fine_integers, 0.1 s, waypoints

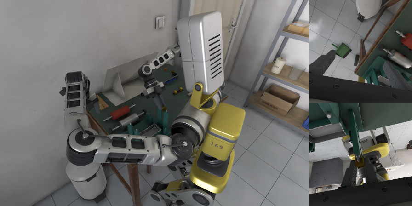R 254 -66 177, -64 20 -74, -30 -95 0, 18. L 480 231 223, 0 0 -100, 0 -100 0, 110. Base. Camera -56 574 805, 37 -66 -65, -86 -50 2
25449,-6578,17678,-27964,4307,10883,1820,48018,23071,22265,31415,2,4,11000,0,0,0

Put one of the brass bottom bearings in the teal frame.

25476,-6582,17699,-27971,4309,10871,18,48018,23074,22261,31415,4,2,11000,1,8,4
